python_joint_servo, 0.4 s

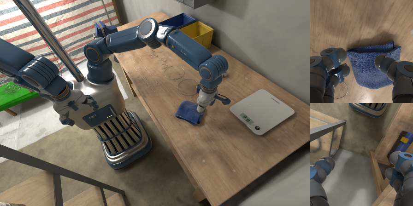R joints -40 22 -7 110 -16 60 -65, 370 0 185, 0 0 -100, -30 95 0, 79, tips 0 -51 116, 15 51 117, -15 50 118. L joints 45 55 46 51 124 -82 -74, 551 481 71, 0 0 -100, 40 -91 -1, 39, tips 0 32 116, 15 -30 117, -15 -30 117. Torso joints 160. Camera 825 170 642, -58 18 -80, 47 87 -14
right.servo_j([-0.698, 0.380, -0.129, 1.922, -0.279, 1.050, -1.135])
right.gripper.move(0.079)
right.move_thumb(0.000, -0.051, 0.116)
right.move_index(0.015, 0.051, 0.117)
right.move_middle(-0.015, 0.050, 0.118)
left.servo_j([0.781, 0.957, 0.801, 0.895, 2.160, -1.432, -1.299])
left.gripper.move(0.039)
left.move_thumb(0.000, 0.032, 0.116)
left.move_index(0.015, -0.030, 0.117)
left.move_middle(-0.015, -0.030, 0.117)
torso.move(0.160)

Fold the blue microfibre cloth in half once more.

right.gripper.move(0.080)
right.move_index(0.015, 0.051, 0.118)
right.move_middle(-0.015, 0.050, 0.117)
left.servo_j([0.845, 0.938, 0.801, 0.916, 2.176, -1.411, -1.264])
left.gripper.move(0.040)
